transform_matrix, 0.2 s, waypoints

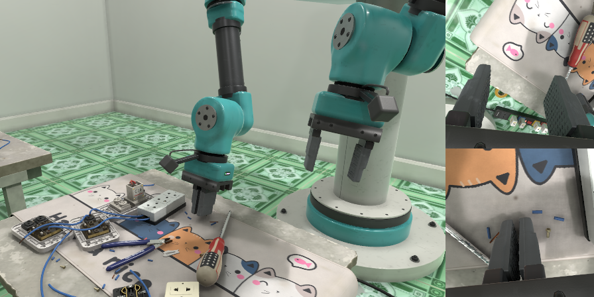R 656 -28 307, 24 3 -97, 15 -99 0, 5. L 619 233 468, 26 -2 -97, 60 -78 17, 56. Camera 1073 484 660, -64 -70 -32, -74 67 1
right matrix: 0.960 0.146 0.240 0.656 0.141 -0.989 0.034 -0.028 0.242 0.001 -0.970 0.307; gripper: 0.005
left matrix: 0.755 0.603 0.257 0.619 0.628 -0.778 -0.018 0.233 0.189 0.174 -0.966 0.468; gripper: 0.056

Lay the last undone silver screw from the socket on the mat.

right matrix: 0.959 0.146 0.242 0.656 0.142 -0.989 0.033 -0.028 0.244 0.002 -0.970 0.307; gripper: 0.007
